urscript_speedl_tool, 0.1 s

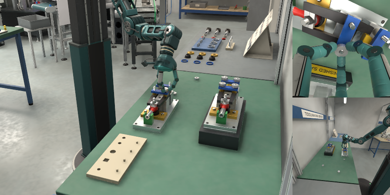R 75 571 1296, 1 100 0, 50 -1 87, 20, tips 0 -18 151, 16 9 152, -16 9 152. Base. Camera 699, -1 43 90, 100 2 0

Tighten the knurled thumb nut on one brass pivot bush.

speedl(in_tool([0.031, -0.001, 0.001, -0.01, 0.08, 2.02]), a=5)
rq_move(246)
set_thumb([0.000, 0.000, 0.000])
set_index([0.000, 0.000, 0.000])
set_middle([0.000, 0.000, 0.000])
set_base([0.000, 0.000, 0.00])
